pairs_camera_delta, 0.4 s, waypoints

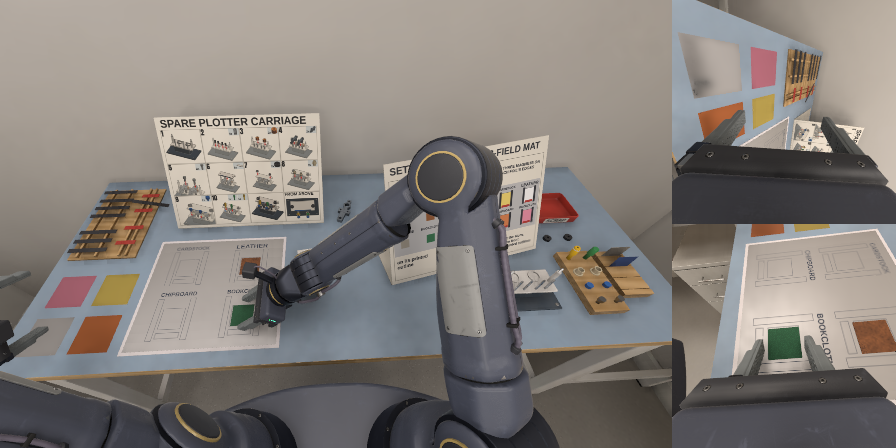R -206 201 675, -71 49 50, -6 -76 65, 58. L -591 156 567, -5 -26 96, -3 -97 -26, 110. Base. Head -3 50. Camera 665, 0 -64 -77

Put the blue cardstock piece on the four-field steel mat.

R: position x=+2 y=-8 z=-9 rotation rx=+0.0 ry=+0.0 rz=+0.0 grip=+7 | L: position x=+0 y=+0 z=+0 | base forward=+0 left=+0 turn_left=+0.0
